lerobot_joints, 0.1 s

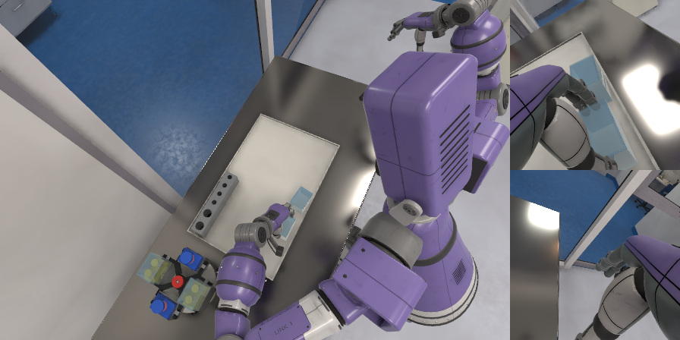R joints 6 65 66 115 71 -106 12, 323 -517 283, 0 0 -100, 96 -27 0, 96, tips 15 -12 123, 21 106 124, 4 106 125, -12 107 122. L joints 103 75 -104 132 98 -44 -29, 302 149 62, -14 -3 -99, -20 98 0, 64, tips 15 -7 125, 23 -86 125, 7 -86 125, -10 -41 62. Torso joints 465. Base. Camera 150 319 1030, 34 -25 -91, -76 -64 -11
{"right_j1.pos": 5.6, "right_j2.pos": 65.5, "right_j3.pos": 65.8, "right_j4.pos": 115.2, "right_j5.pos": 71.2, "right_j6.pos": -106.0, "right_j7.pos": 12.3, "right_grip.pos": 100, "right_thumb_x.pos": 15.0, "right_thumb_y.pos": -12.0, "right_thumb_z.pos": 123.1, "right_index_x.pos": 21.1, "right_index_y.pos": 105.7, "right_index_z.pos": 124.2, "right_middle_x.pos": 4.0, "right_middle_y.pos": 106.2, "right_middle_z.pos": 125.3, "right_ring_x.pos": -12.5, "right_ring_y.pos": 106.7, "right_ring_z.pos": 121.6, "left_j1.pos": 103.5, "left_j2.pos": 74.8, "left_j3.pos": -104.1, "left_j4.pos": 132.4, "left_j5.pos": 98.4, "left_j6.pos": -44.0, "left_j7.pos": -29.4, "left_grip.pos": 67, "left_thumb_x.pos": 15.1, "left_thumb_y.pos": -6.9, "left_thumb_z.pos": 124.5, "left_index_x.pos": 23.5, "left_index_y.pos": -86.0, "left_index_z.pos": 125.4, "left_middle_x.pos": 6.5, "left_middle_y.pos": -86.3, "left_middle_z.pos": 125.0, "left_ring_x.pos": -9.9, "left_ring_y.pos": -40.7, "left_ring_z.pos": 61.7, "t1.pos": 464.9, "forward.pos": 0.0, "left.pos": 0.0, "turn_left.pos": 0.0}

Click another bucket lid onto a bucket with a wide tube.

{"right_j1.pos": 5.6, "right_j2.pos": 65.5, "right_j3.pos": 65.9, "right_j4.pos": 115.3, "right_j5.pos": 71.2, "right_j6.pos": -106.0, "right_j7.pos": 12.3, "right_grip.pos": 100, "right_thumb_x.pos": 14.9, "right_thumb_y.pos": -11.9, "right_thumb_z.pos": 123.1, "right_index_x.pos": 21.1, "right_index_y.pos": 105.6, "right_index_z.pos": 124.3, "right_middle_x.pos": 3.9, "right_middle_y.pos": 106.2, "right_middle_z.pos": 125.3, "right_ring_x.pos": -12.6, "right_ring_y.pos": 106.7, "right_ring_z.pos": 121.6, "left_j1.pos": 106.4, "left_j2.pos": 77.5, "left_j3.pos": -100.9, "left_j4.pos": 133.9, "left_j5.pos": 102.0, "left_j6.pos": -47.8, "left_j7.pos": -28.3, "left_grip.pos": 52, "left_thumb_x.pos": 17.3, "left_thumb_y.pos": -36.6, "left_thumb_z.pos": 120.5, "left_index_x.pos": 22.4, "left_index_y.pos": -69.0, "left_index_z.pos": 124.4, "left_middle_x.pos": 6.3, "left_middle_y.pos": -70.3, "left_middle_z.pos": 122.3, "left_ring_x.pos": -9.9, "left_ring_y.pos": -40.7, "left_ring_z.pos": 58.7, "t1.pos": 465.0, "forward.pos": 0.0, "left.pos": 0.0, "turn_left.pos": 0.0}
